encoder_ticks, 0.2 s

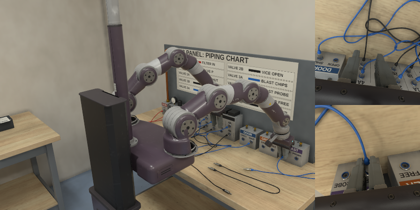R joints 13 65 14 56 9 29 -19, 633 -304 48, 28 1 -96, 1 100 1, 12. L joints -18 47 8 83 -8 31 25, 551 41 136, 19 1 -98, 0 100 1, 32. Torso joints 796. Base. Camera -620 -929 802, 58 74 -34, 77 -63 -6
2195,2787,2211,2686,2146,2374,1826,12,1838,2585,2145,2997,1960,2397,2329,32,796,0,0,2048

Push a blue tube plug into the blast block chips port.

2192,2816,2194,2651,2149,2384,1828,0,1839,2590,2143,2991,1962,2401,2327,32,796,0,0,2048
